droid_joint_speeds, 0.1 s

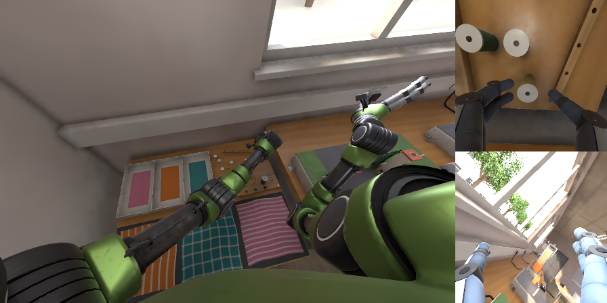R joints 48 13 136 15 -71 30, 463 -636 487, 49 -79 36, -68 -10 72, 126, tips 0 -75 146, 12 74 147, -12 74 147. L joints -51 45 48 -33 -69 -124, 553 -272 53, 0 1 -100, 100 0 0, 52, tips 0 35 145, 12 -34 146, -12 -34 146. Torso joints 599. Base. Head -10 55. Camera 104 -16 791, 56 -10 -82, -17 -98 0

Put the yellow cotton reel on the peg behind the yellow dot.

[0.00, 0.00, 0.00, 0.00, 0.00, 0.00, 0.00, 0.000, 0.000, 0.000, 0.000, 0.000, 0.000, 0.000, 0.000, 0.000, 0.00, -0.01, 0.00, 0.00, 0.01, 0.01, 0.58, 0.000, 0.000, 0.000, 0.000, 0.000, 0.000, 0.000, 0.000, 0.000, 0.000, 0.000, 0.000, 0.00, 0.00, 0.00]
